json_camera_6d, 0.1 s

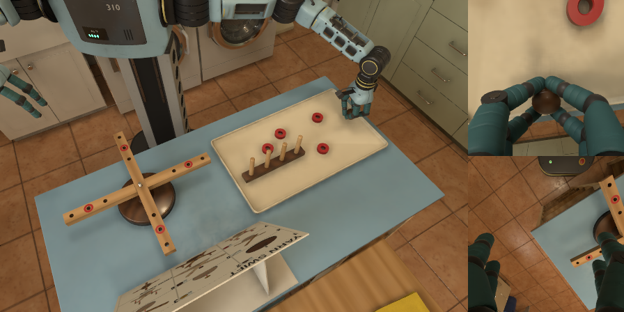R -529 -119 773, -1 55 84, 100 5 -3, 112, tips 19 -66 131, 19 66 131, -19 66 131, -19 -66 131. L 399 -146 1104, 0 55 83, -29 -80 53, 0, tips 20 6 130, 19 -8 130, -19 -11 131, -19 11 131. Base. Camera 1689, 1 -55 -83
{"right": {"position": [-0.529, -0.119, 0.773], "rotation": [0.061, -0.834, 0.549, 0.998, 0.055, -0.028], "gripper": 0.112, "thumb": [0.019, -0.066, 0.131], "index": [0.019, 0.066, 0.131], "middle": [-0.019, 0.066, 0.131], "ring": [-0.019, -0.066, 0.131]}, "left": {"position": [0.399, -0.146, 1.104], "rotation": [-0.957, 0.242, -0.163, -0.291, -0.799, 0.527], "gripper": 0.000, "thumb": [0.020, 0.006, 0.130], "index": [0.019, -0.008, 0.130], "middle": [-0.019, -0.011, 0.131], "ring": [-0.019, 0.011, 0.131]}, "base": [0.000, 0.000, 0.000]}

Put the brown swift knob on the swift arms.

{"right": {"position": [-0.530, -0.120, 0.773], "rotation": [0.061, -0.835, 0.548, 0.998, 0.054, -0.029], "gripper": 0.112, "thumb": [0.019, -0.066, 0.131], "index": [0.019, 0.066, 0.131], "middle": [-0.019, 0.066, 0.131], "ring": [-0.019, -0.066, 0.131]}, "left": {"position": [0.390, -0.151, 1.090], "rotation": [-0.954, 0.248, -0.168, -0.299, -0.797, 0.524], "gripper": 0.000, "thumb": [0.019, 0.000, 0.127], "index": [0.019, 0.005, 0.125], "middle": [-0.019, 0.002, 0.125], "ring": [-0.019, -0.003, 0.125]}, "base": [0.000, 0.000, -0.001]}
